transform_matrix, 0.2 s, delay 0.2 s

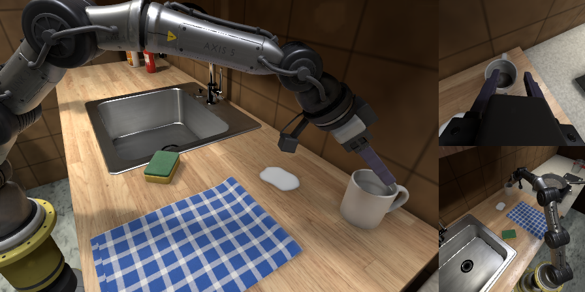R 616 -394 1061, 59 -38 -71, -54 -84 0, 44. Camera 215 -529 1320, 43 71 -56, 85 -52 0
matrix: 0.593 -0.543 0.595 0.616 -0.385 -0.840 -0.384 -0.394 0.708 -0.001 -0.707 1.061; gripper: 0.044

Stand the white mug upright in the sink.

matrix: 0.597 -0.533 0.599 0.620 -0.377 -0.846 -0.377 -0.373 0.708 -0.001 -0.706 1.058
